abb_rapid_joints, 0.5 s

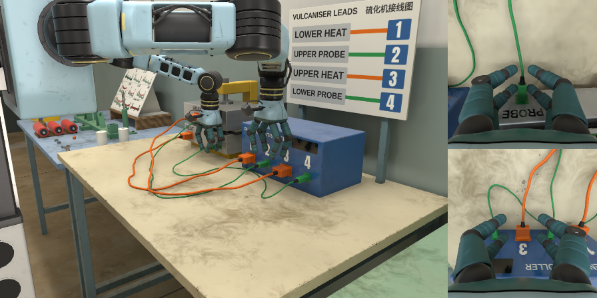R joints 91 42 -104 88 93 -78 -45, 516 -206 114, -3 0 -100, -1 100 0, 48, tips 19 -32 131, 19 32 131, -19 33 131, -19 -32 131. L joints 83 20 -104 71 86 -76 -38, 539 114 52, 0 7 -100, 0 100 7, 15, tips 19 16 131, 19 -15 131, -19 -16 131, -19 15 131. Torso joints 767. Base. Camera -110 -878 375, 56 78 -27, 81 -59 -1
T_ROB_R: MoveAbsJ [91.2,42.0,-103.8,88.0,92.6,-78.2,-45.1], vmax, fine, tool0;
T_ROB_R: g_MoveTo 48.4;
T_ROB_R: Set_thumb [18.7,-32.2,131.1];
T_ROB_R: Set_index [18.6,32.4,130.9];
T_ROB_R: Set_middle [-18.6,32.6,131.0];
T_ROB_R: Set_ring [-18.6,-32.2,130.9];
T_ROB_L: MoveAbsJ [82.9,20.5,-103.9,70.9,86.1,-75.7,-37.6], vmax, fine, tool0;
T_ROB_L: g_MoveTo 14.7;
T_ROB_L: Set_thumb [19.0,15.7,130.7];
T_ROB_L: Set_index [18.6,-15.3,131.1];
T_ROB_L: Set_middle [-18.6,-15.9,131.1];
T_ROB_L: Set_ring [-18.6,15.4,131.0];
Set_torso [767.3];
Set_base [0.0,0.0,0.0];

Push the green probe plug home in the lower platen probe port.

T_ROB_R: g_MoveTo 48.6;
T_ROB_R: Set_index [18.6,32.5,130.8];
T_ROB_R: Set_middle [-18.6,33.3,130.7];
T_ROB_R: Set_ring [-18.6,-31.9,130.9];
T_ROB_L: MoveAbsJ [83.0,20.3,-103.8,71.0,86.1,-75.9,-37.5], vmax, fine, tool0;
T_ROB_L: g_MoveTo 4.0;
T_ROB_L: Set_thumb [19.0,11.1,129.9];
T_ROB_L: Set_index [18.6,-7.2,129.1];
T_ROB_L: Set_middle [-18.6,-9.0,129.1];
T_ROB_L: Set_ring [-18.6,8.2,129.4];
